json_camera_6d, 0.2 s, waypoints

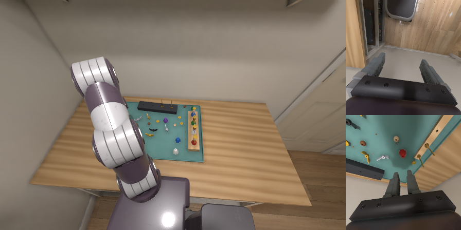R -300 -13 810, -17 34 93, -86 42 -31, 22. L -468 418 325, 0 62 79, -7 79 -61, 94. Base. Head -86 52. Camera 1588, 0 -61 -79
{"right": {"position": [-0.300, -0.013, 0.810], "rotation": [0.489, 0.844, -0.219, -0.856, 0.417, -0.305], "gripper": 0.022}, "left": {"position": [-0.468, 0.418, 0.325], "rotation": [0.997, 0.056, -0.044, -0.071, 0.786, -0.614], "gripper": 0.094}, "base": [0.000, 0.000, 0.000], "head": [-1.499, 0.909]}

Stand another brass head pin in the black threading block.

{"right": {"position": [-0.338, 0.006, 0.798], "rotation": [0.550, 0.812, -0.194, -0.811, 0.464, -0.355], "gripper": 0.022}, "left": {"position": [-0.468, 0.418, 0.325], "rotation": [0.997, 0.056, -0.045, -0.071, 0.787, -0.613], "gripper": 0.094}, "base": [0.000, 0.000, 0.000], "head": [-1.497, 0.909]}
